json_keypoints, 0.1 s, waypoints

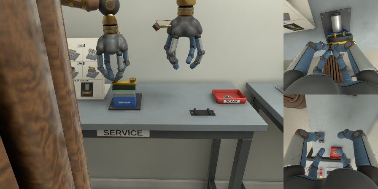R 607 -457 201, 0 0 -100, 68 -73 0, 70, tips 0 -45 179, 44 0 179, 0 45 179, -45 0 179. L 645 -177 142, 0 0 -100, 47 -88 0, 11, tips 0 15 175, 18 -5 176, -3 -16 175, -16 4 175. Base. Camera -231 -221 465, 90 -7 -43, -9 -100 -2
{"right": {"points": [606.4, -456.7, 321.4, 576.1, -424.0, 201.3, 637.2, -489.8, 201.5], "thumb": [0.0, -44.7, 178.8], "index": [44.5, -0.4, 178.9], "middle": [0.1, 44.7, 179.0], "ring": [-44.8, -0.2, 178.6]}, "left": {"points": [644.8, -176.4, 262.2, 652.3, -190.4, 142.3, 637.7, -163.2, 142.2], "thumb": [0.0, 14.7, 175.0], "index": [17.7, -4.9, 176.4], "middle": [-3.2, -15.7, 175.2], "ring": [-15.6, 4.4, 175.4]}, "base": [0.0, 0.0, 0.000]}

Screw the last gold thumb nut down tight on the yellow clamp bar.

{"right": {"points": [607.2, -457.3, 321.0, 577.1, -425.0, 200.8, 637.8, -490.8, 201.2], "thumb": [0.0, -44.8, 178.8], "index": [43.9, -0.5, 178.7], "middle": [-0.2, 44.5, 179.2], "ring": [-44.5, 0.6, 178.6]}, "left": {"points": [645.8, -176.4, 258.7, 650.8, -185.2, 138.7, 641.4, -167.6, 138.7], "thumb": [0.0, 6.5, 170.1], "index": [0.3, 0.3, 166.0], "middle": [-0.1, -1.2, 166.6], "ring": [-0.1, 0.4, 165.8]}, "base": [0.0, -0.4, 0.000]}
